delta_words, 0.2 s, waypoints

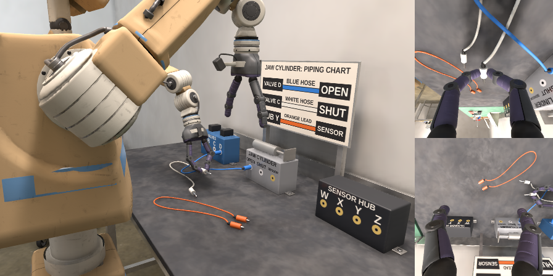R 90 136 740, 0 100 0, -48 0 88, 126, tips 0 -74 146, 0 74 147. L -12 354 967, 24 90 -35, 83 0 56, 10, tips 0 13 146, 0 -13 147. Base. Camera 426, 0 25 97, 100 -1 0

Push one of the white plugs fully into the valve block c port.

R right 0 tipaway 0 L left 1 up 7 away 19 ccw 8 close 10t500494498i500508497 B500500500
